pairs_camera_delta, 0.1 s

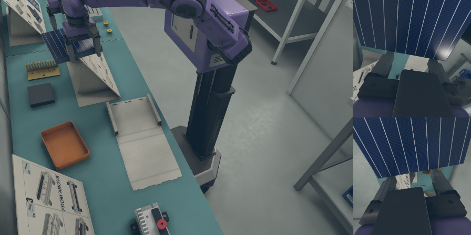R -416 -347 1083, -10 63 77, -85 35 -40, 79. L -315 -215 981, -7 68 73, 85 -34 40, 79. Base. Camera 1820, 10 -65 -75

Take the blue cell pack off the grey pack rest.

R: position x=+9 y=+4 z=-9 rotation rx=-1.7 ry=+0.0 rz=-0.3 | L: position x=-2 y=-11 z=+4 rotation rx=+1.5 ry=-0.7 rz=+0.5 grip=+1 | base forward=-7 left=+0 turn_left=+0.4
